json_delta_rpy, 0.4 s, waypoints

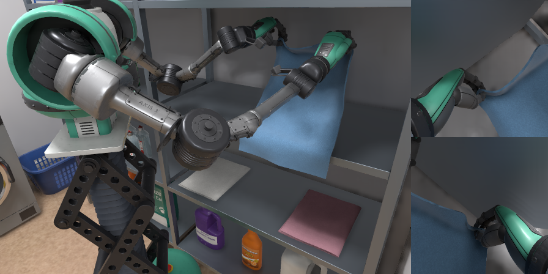R 699 1 671, 82 49 -29, 24 16 96, 2, tips 15 41 122, 24 58 125, 6 57 125, -11 43 56, -22 42 51. L 581 194 671, 68 41 -61, -54 -29 -79, 0, tips 18 -42 123, 24 -57 126, 6 -53 123, -10 -43 56, -22 -42 51. Camera 222 -805 872, 7 88 -47, 99 -12 -7

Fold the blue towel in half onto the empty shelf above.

{"right": {"position": {"x": 52.7, "y": 41.8, "z": -12.3}, "rotation": {"roll": -3.4, "pitch": 6.2, "yaw": -3.6}, "grip": 0.00, "thumb": {"thumb_x": 1.1, "thumb_y": 11.9, "thumb_z": -4.4}, "index": {"index_x": -1.6, "index_y": -9.2, "index_z": -3.4}, "middle": {"middle_x": 0.4, "middle_y": -6.6, "middle_z": -3.1}, "ring": {"ring_x": -0.2, "ring_y": 0.2, "ring_z": -0.2}, "little": {"little_x": 0.7, "little_y": -0.6, "little_z": 0.5}}, "left": {"position": {"x": 76.3, "y": 55.2, "z": -10.5}, "rotation": {"roll": -2.7, "pitch": 3.2, "yaw": -4.7}, "thumb": {"thumb_x": -0.6, "thumb_y": -12.9, "thumb_z": -5.1}, "index": {"index_x": -2.2, "index_y": 8.9, "index_z": -3.2}, "middle": {"middle_x": -1.0, "middle_y": 3.1, "middle_z": -1.2}, "ring": {"ring_x": -0.2, "ring_y": -0.3, "ring_z": -0.3}, "little": {"little_x": 0.8, "little_y": 0.9, "little_z": 0.8}}}
